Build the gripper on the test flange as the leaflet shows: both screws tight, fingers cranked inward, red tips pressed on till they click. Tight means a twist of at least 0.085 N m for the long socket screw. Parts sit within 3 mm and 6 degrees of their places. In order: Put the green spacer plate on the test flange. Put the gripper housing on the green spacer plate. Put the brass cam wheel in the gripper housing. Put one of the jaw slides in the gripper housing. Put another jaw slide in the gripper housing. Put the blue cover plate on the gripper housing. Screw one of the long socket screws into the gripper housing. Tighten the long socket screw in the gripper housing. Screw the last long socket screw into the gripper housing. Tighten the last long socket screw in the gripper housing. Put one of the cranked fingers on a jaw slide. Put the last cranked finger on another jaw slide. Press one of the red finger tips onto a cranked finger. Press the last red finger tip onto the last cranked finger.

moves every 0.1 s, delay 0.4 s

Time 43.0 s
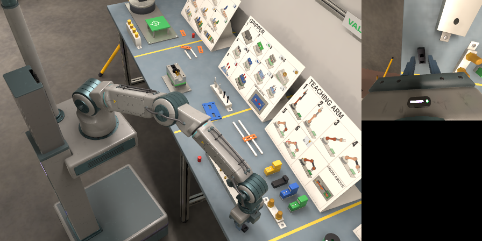C547 R553782387500600500577500563034e492699447

hold
hold
hold
hold
hold
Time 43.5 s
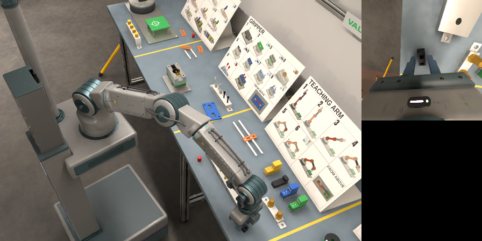C547 R553784387500600500577500563022e493700447

R500486500
R499471501500499499500
R497456508500495499500
R494451518500491500500
R490459535500485501500
R484474549500481501500
R482488558500478500500
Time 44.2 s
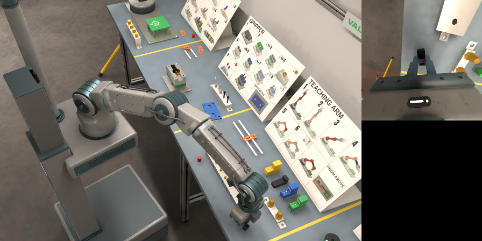C547 R553778387500600500577500564020e492696447

R481495560500477500500
R481498560500475501500
R481498560500474501500
R481499560500473501500
R481499559500472500500
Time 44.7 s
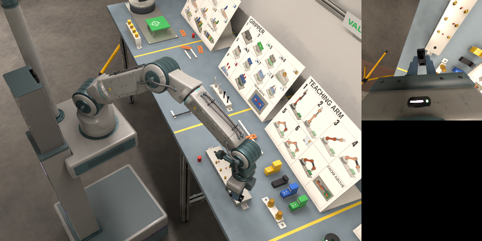C547 R547761406501600500556500583020e484672462

R482498559500471500500
R481498560501471501500
R481498560501471501500
R481498559500470500500
R481498559500469500500
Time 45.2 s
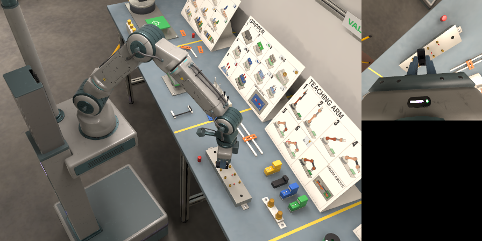C547 R537760438501600499511500599020e472655477

R481498560500469500500
R482498559500470500500
R482498559500470501500
R481499559500470501500
R481499559500470500500
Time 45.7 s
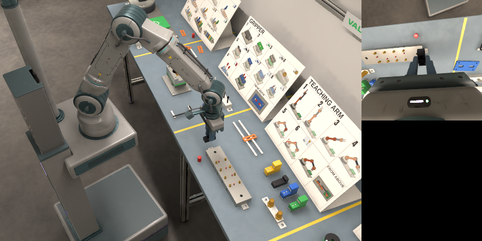C547 R528760469500600500457500590020e460646487

R481498560501470500500
R482498560501471500500
R482499559500472500500
R482498559500473500500
R481498559500474500500
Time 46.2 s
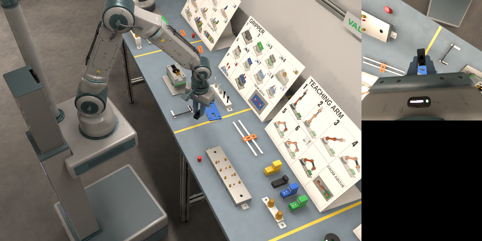C547 R518759501500600500416500554020e452642495

R482498559500475500500
R482498559500476501500
R481499559501478501500
R483500555501480500500
R485501547501484500500
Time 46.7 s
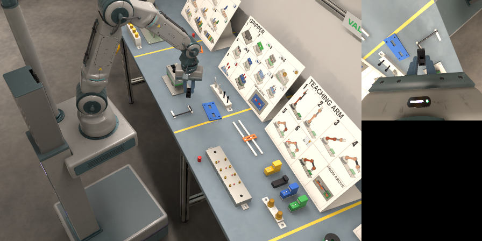C547 R509758533500600500400500505020e449641503

R489505534500489500500
R493509521500493500500
R497507510
hold
hold
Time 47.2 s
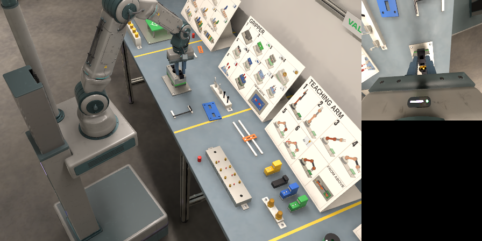C547 R500758562500600500405500467020e452644512

hold
R500501499
R500503499
R501504500
R501505500
R500505500
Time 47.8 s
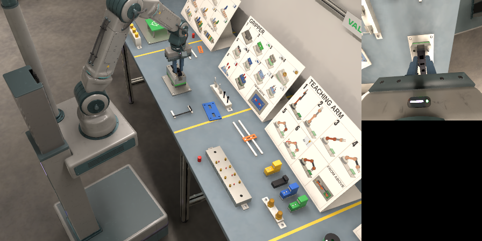C547 R498760568500600500408500462020e454646515

R499505500
R500505500
R500505500
R500504500
hold
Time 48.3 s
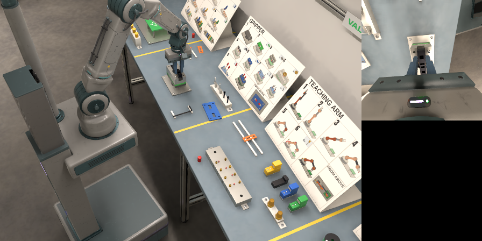C547 R498763568500600500408500462020e455646516

hold
R500500499
hold
hold
R500500500
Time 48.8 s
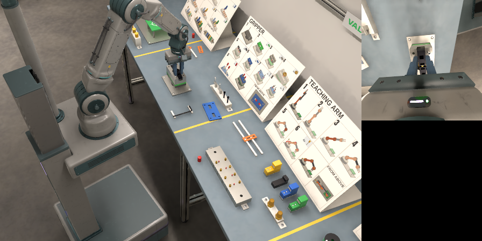C547 R498765568500600500408500462020e456647517

R500500500500500500510
R500500500500500500506
hold
R500500500
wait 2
R500494500
R502489498
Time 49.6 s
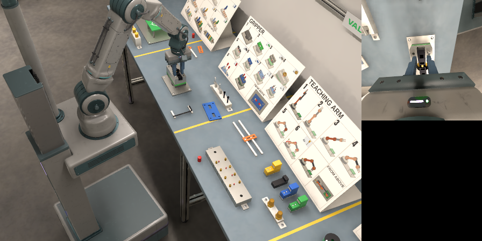C547 R498765568500600500408500462026e457647517

R513487486
R527490472500502500500
R538497460500503500500
R542503455500504500540
R543506453500504500540
R544506453500504500526
R543511454500504500500
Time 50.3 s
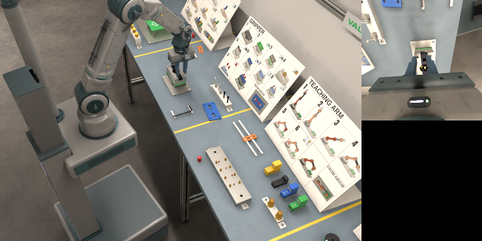C547 R504761562500600500407500463026e456646513

R541517458500504499500
R532529466500503499500
R521537477500502500500
R511536488
R505527496500501499500
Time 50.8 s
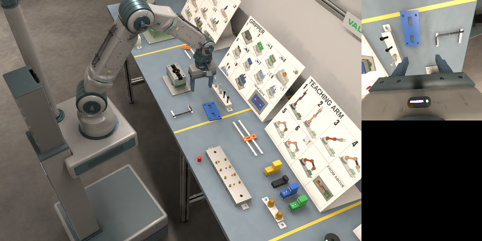C547 R526764537499600500405499469072e466650504

R500514500
hold
R500500500
hold
R500501500
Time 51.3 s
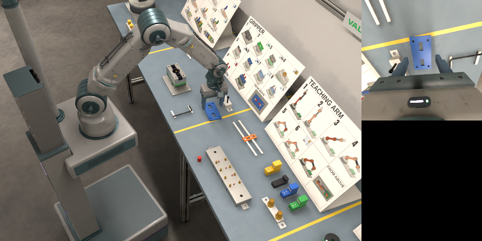C547 R536780526499600501404500473072e479659501

R500505500
R500509500
R500511500
R500509500
R500506500
R500503500
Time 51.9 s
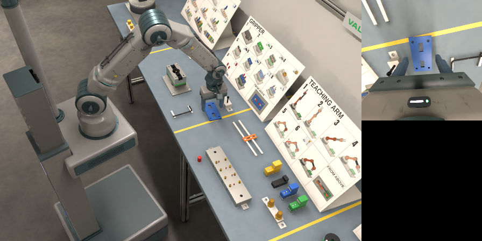C547 R536782526500600501404500473072e479660502

hold
hold
R500500500500500500460
R500500500500500500460
R500500500500500500460
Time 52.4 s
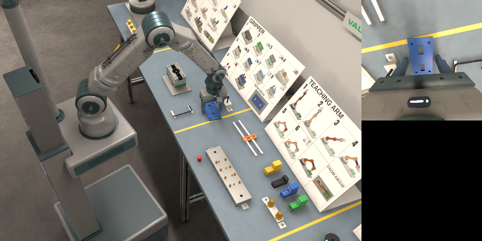C547 R536786526500600501404500473072e481662502

R500500500500500500490
R500500500500500500490
R500500500500500500490
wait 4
R500486500
R499471500
R495457505
R489453513500499500500
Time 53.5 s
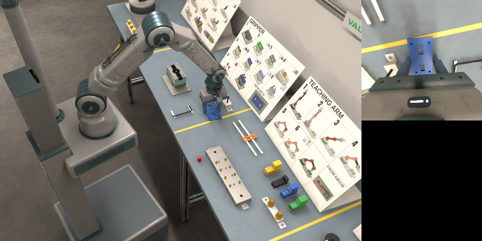C547 R536786526500600501404500473057e482662502

R479459525499498500500
R470471535499497501500
R465483542500496501500
R463490544500496500500
R462494545500497500500
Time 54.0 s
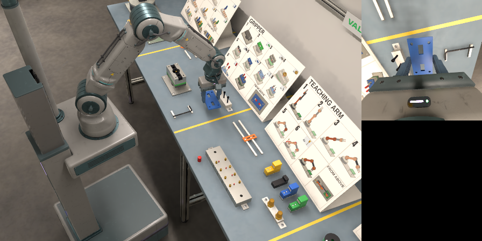C547 R533768530501600501404501472057e472654501

R461494546500497500500
R462494545500497501500
R462494543501497501500
R465496541501497500500
R470498535500498500500
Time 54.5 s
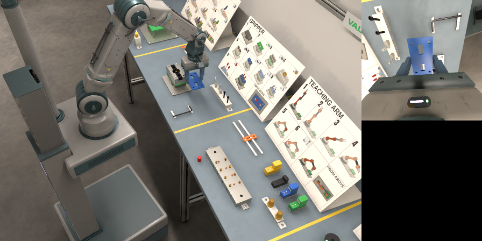C547 R514761553500600500406500466057e461647509

R479503525
R487508516500499501500
R494506507
hold
R500500500
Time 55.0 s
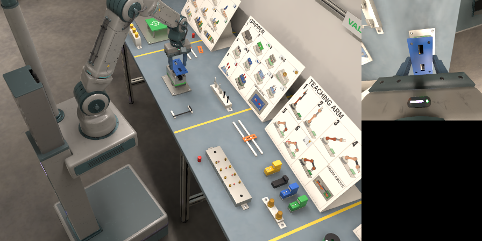C547 R497759574500600500407500462057e454646517

hold
hold
R501500498
R502500495
R503501494
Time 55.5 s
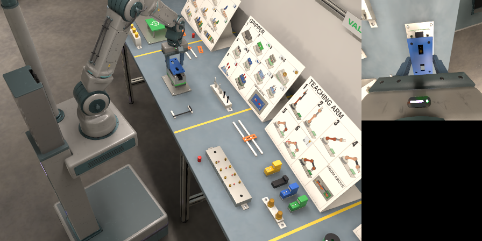C547 R494761577499600500408499461057e455647520

R503501495
R502502495
R502502495
R501502497
R501503499
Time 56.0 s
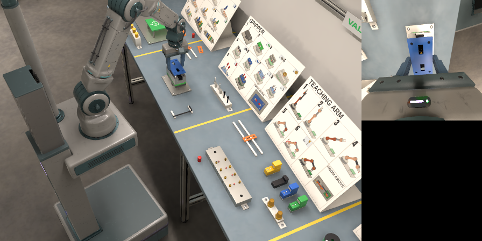C547 R495761575499600500408499461057e455647519

R500504500
R500504500
R500504499
R500504499
R501503500
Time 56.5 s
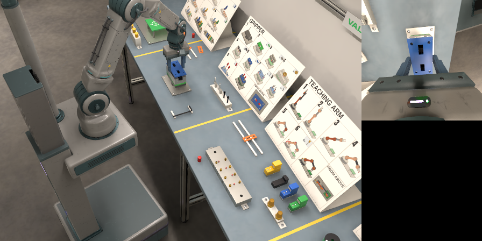C547 R496763574499600500408499461057e456647519

hold
hold
hold
R500500499
R500501499500500499510
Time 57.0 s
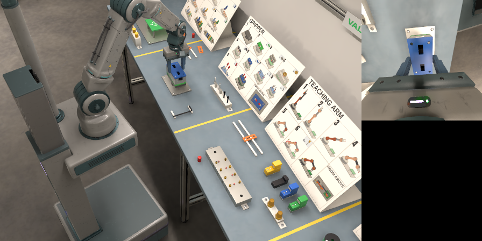C547 R496765574499600500408499462057e456648520

hold
hold
hold
hold
hold
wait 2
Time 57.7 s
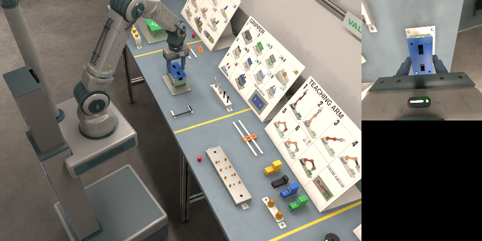C547 R496765574500600500408500462057e456648520

R500495500
R502490499
R516488492500498500500
R532489483500496500460
R546495475500494501460
R552500472500493500460
R555503471500492500488
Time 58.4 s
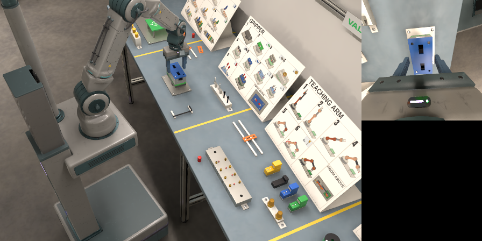C547 R496763573500600500408500462067e455647519

R556503471500492499500
R556504470500492499500
R554504471500492500500
R551504473500493500500
R545505476500494499500
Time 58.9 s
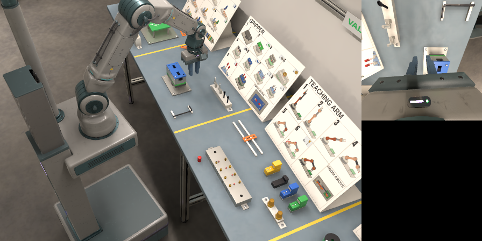C547 R519761561499600500412499452022e465651513

R531509483
R518513491500498499500
R507509496
R502503499500500500500
R500499500
